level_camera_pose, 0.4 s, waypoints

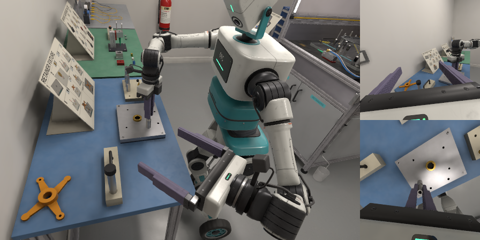R -68 600 738, -1 100 -1, 37 1 93, 15. L 8 365 330, -81 7 58, 58 -2 81, 128. Base. Camera 709, 7 64 76, 99 -11 0
R483650435499600499537501593015 L502591332419507558558498581128 B500500500

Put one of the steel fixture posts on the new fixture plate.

R483652435500600500594501534001 L502591332419507558558498582128
